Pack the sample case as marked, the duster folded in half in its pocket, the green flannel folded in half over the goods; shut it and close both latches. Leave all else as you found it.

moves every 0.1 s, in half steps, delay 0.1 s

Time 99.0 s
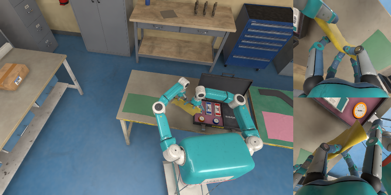C555 R600795431500600500463500407000t500489620i585500617m500501618r424500622e670756419 L572795454500600500463500407000t500513623i539500628m500502618r462500628e522757403

Li487500497r514500497
Li490500497r510500497
Li493500497
hold
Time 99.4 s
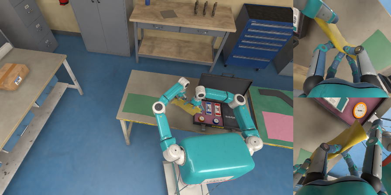C555 R600795431500600500463500407000t500489620i585500617m500501618r424500622e670756419 L572795454500600500463500407000t500513623i523500625m500502618r478500624e522757403

Ri504500497r502500501
Ri495500503r506500502
Ri497500502r518500506
Ri483500509r518500505
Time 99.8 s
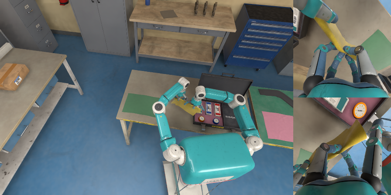C555 R600795431500600500463500407000t500489620i583500619m500501618r428500623e670756419 L572795454500600500463500407000t500513623i520500623m500502618r479500624e522757403

Ri483500508r518500504
Ri483500508r518500503
Ri482500506r518500501
Ri482500505r518500500
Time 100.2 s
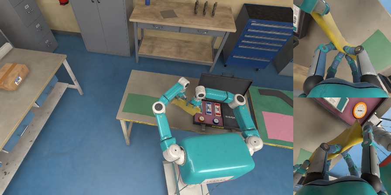C555 R600795431500600500463500407000t500489620i567500627m500501618r449500628e670756419 L572795454500600500463500407000t500513623i520500623m500502618r479500624e522757403

Rr518500499
Ri495500501r518500498
Rr515500497
Rr511500497
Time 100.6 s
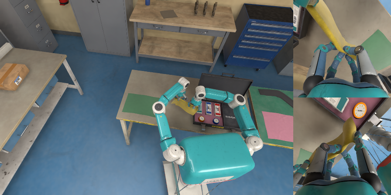C555 R600795431500600500463500407000t500489620i549500632m500501618r467500628e670756419 L572795454500600500463500407000t500513623i520500623m500502618r479500624e522757403

Rr507500497
hold
Rr503500498
hold
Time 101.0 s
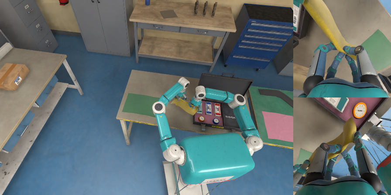C555 R600795431500600500463500407000t500489620i549500632m500501618r479500624e670756419 L572795454500600500463500407000t500513623i520500623m500502618r479500624e522757403

B500500499
B501500494
B502500484
B503500474
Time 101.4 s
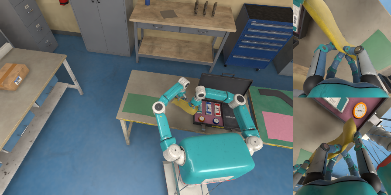C555 R601795432500600500462500407000t500489620i549500632m500501618r480500623e671756418 L573795454500600500462500408000t500513623i520500623m500502618r479500624e524757405

R504498498500502500500 L502496497 B504499466
R503498499 B504497459
L503498499 B505496453
B507494447
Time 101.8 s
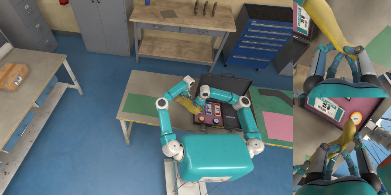C555 R612795434500600500451500413000t500489620i549500632m500501618r480500623e682756412 L587795459500600500451500413000t500513623i520500623m500502618r479500624e533757417

L502498501 B508492443
B508489441
R501496498 B508487440
L501496498 B508484438
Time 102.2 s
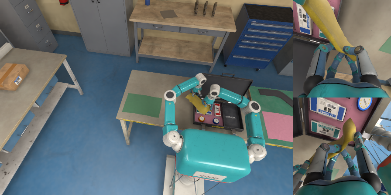C555 R630795435500600500436500423000t500489620i549500632m500501618r480500623e693756402 L610795465500600500436500423000t500512623i520500623m500502618r479500624e548757431

B509481437
B509478438
B510475442
B511471444
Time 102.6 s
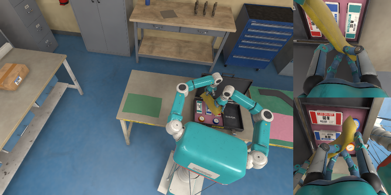C555 R655795432500600500419500441000t500489620i549500632m500501618r480500623e708756384 L643795465500600500419500441000t500512623i520500623m500502618r479500624e574757448

B512468445
B512466447
B513463451
B513461457
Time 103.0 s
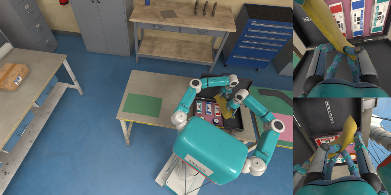C555 R679795422500600500407500464000t500489620i549500632m500501618r480500623e719756360 L677795458500600500407500464000t500512623i520500623m500502618r479500624e609757460

B513458461
B512456467
B510454474
B508452483
